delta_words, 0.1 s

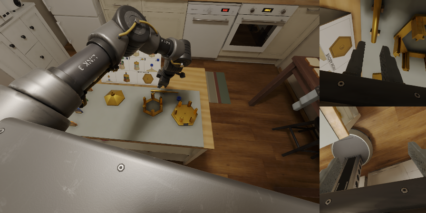R 455 319 177, 0 100 0, 97 0 -26, 110. L 1 601 516, -30 93 22, -23 15 -96, 26. Base. Head 15 59. Camera 717, 0 86 51, 100 0 0

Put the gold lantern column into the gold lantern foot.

R right 0 L left 7 down 35 away 13 tipaway 1 ccw 7 tipleft 1 B500500500 E499500
